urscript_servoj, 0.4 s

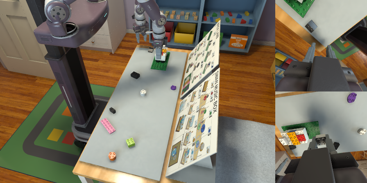R joints -33 55 29 64 -2 32 30, 456 62 129, 1 -1 -100, 8 -100 1, 31. L joints 21 37 54 98 -1 -9 -75, 289 275 85, 0 0 -100, -82 -57 1, 40. Torso joints 824. Base. Camera 674 -967 873, -24 67 -70, 96 28 -6
servoj([-0.5731, 0.9672, 0.4991, 1.1166, -0.0319, 0.5514, 0.5250]) # right
rq_move(172) # right
servoj([0.3596, 0.6402, 0.9485, 1.7158, -0.0160, -0.1590, -1.3077]) # left
rq_move(148) # left
set_torso([0.824])
set_base([0.000, 0.000, 0.0000])

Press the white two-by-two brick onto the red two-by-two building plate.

servoj([-0.7191, 1.1369, 0.3724, 0.9210, -0.0216, 0.7035, 0.7024]) # right
rq_move(200) # right
servoj([0.3573, 0.6399, 0.9485, 1.7162, -0.0161, -0.1591, -1.3054]) # left
